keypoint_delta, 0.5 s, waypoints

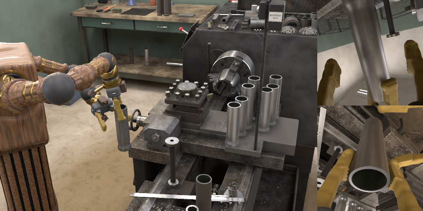R -169 663 1262, 18 98 1, -8 0 100, 49. L -197 722 1297, 61 29 -74, 77 0 64, 100. Camera 934, -2 45 89, 100 4 0

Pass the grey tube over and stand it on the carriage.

R500498500498499519503499480 L530495460500502501501502500
